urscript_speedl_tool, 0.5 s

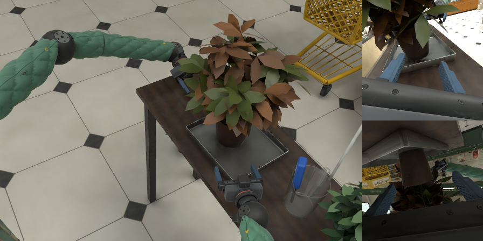R 223 1009 703, -11 27 96, -99 0 -11, 110. L 108 1011 1099, 45 10 -89, -83 42 -37, 66. Camera 1108, 4 74 67, 100 -5 0

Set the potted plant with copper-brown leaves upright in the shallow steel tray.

halt
